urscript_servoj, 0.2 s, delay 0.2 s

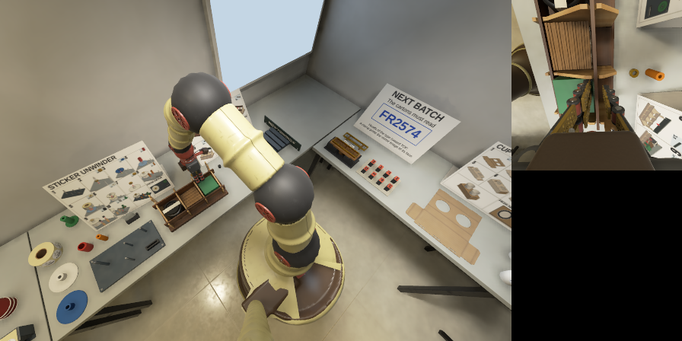R joints -8 20 36 92 1 32 -81, 574 81 129, 1 1 -100, 100 -1 1, 22. Torso joints 261. Camera 31 150 977, 39 -33 -86, -63 -77 0
servoj([-0.1438, 0.3483, 0.6204, 1.6033, 0.0099, 0.5578, -1.4219])
rq_move(213)
set_torso([0.261])

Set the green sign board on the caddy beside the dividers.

servoj([-0.1428, 0.3188, 0.6080, 1.6172, 0.0094, 0.5857, -1.4224])
